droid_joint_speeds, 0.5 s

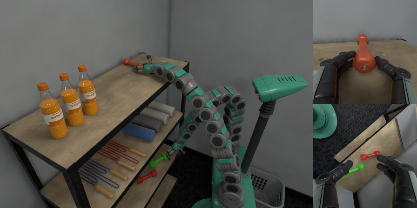R joints -30 2 -1 34 11 5 -20, 455 21 906, 29 18 -94, 71 62 34, 55, tips 0 -37 145, 12 36 146, -12 36 146. L joints -7 9 -9 6 24 16 86, 747 -170 1521, 84 -50 -21, -51 -86 0, 41, tips 0 30 145, 12 -28 146, -12 -28 147. Camera 324 1015 2061, 21 -80 -56, -97 -25 0

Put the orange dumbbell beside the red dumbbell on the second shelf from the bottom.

[0.00, 0.00, 0.00, 0.00, 0.00, 0.00, 0.00, 0.55, 0.000, 0.000, 0.000, 0.000, 0.000, 0.000, 0.000, 0.000, 0.000, -0.07, -0.11, 0.04, 0.11, 0.09, -0.01, -0.13, 0.79, 0.000, 0.000, 0.000, 0.000, 0.000, 0.000, 0.000, 0.000, 0.000]
